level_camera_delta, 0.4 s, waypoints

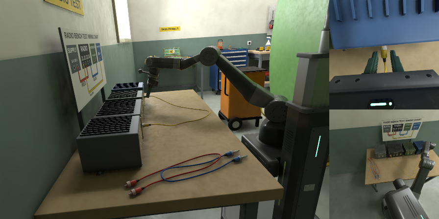R -136 354 1326, -34 94 -3, -8 0 100, 28. Base. Camera 414, -2 33 94, 100 6 0

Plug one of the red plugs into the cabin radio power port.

R521459497500499500500 B500500500
